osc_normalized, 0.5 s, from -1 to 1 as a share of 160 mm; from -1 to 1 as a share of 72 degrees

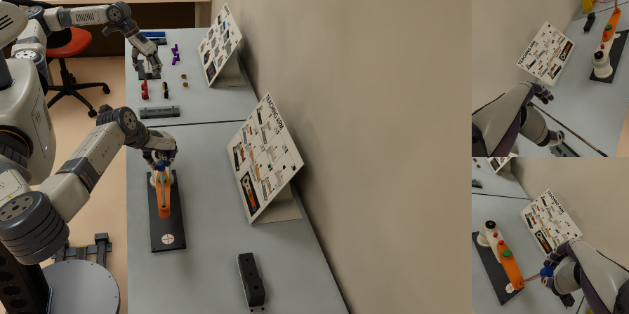R 440 -159 340, 3 2 -100, 86 50 4, 16, tips 15 31 124, 24 62 125, 6 62 125, -10 43 56, -22 42 51. L 422 410 305, 0 0 -100, -82 58 0, 65, tips 15 -7 125, 24 -87 126, 7 -87 126, -10 -41 66, -22 -39 60. Base. Camera 430 -1038 1119, 18 73 -65, 98 -20 6

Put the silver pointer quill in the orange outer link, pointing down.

[0.009, 0.008, -0.164, 0.000, 0.000, 0.000, 1.00, 0.000, 0.000, 0.000, 0.000, 0.000, 0.000, 0.000, 0.000, 0.000, 0.000, 0.000, 0.000, 0.000, 0.000, 0.000, 0.000, 0.000, 0.000, 0.000, 0.000, 0.000, -0.34, 0.000, 0.000, 0.000, 0.000, 0.000, 0.000, 0.000, 0.000, 0.000, 0.000, 0.000, 0.000, 0.000, 0.000, 0.000, 0.000, 0.000, 0.000]
